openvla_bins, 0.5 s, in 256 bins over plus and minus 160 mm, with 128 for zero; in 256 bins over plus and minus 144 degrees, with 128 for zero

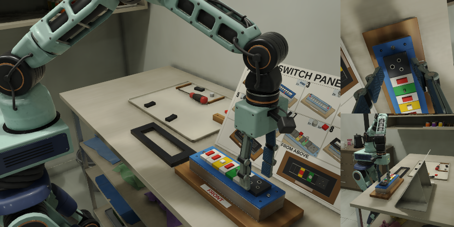R 195 136 711, 6 89 45, -83 29 -47, 59. Base. Camera 545, -6 -90 -44

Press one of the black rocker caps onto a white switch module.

92 80 195 127 116 122 109 128 128 128
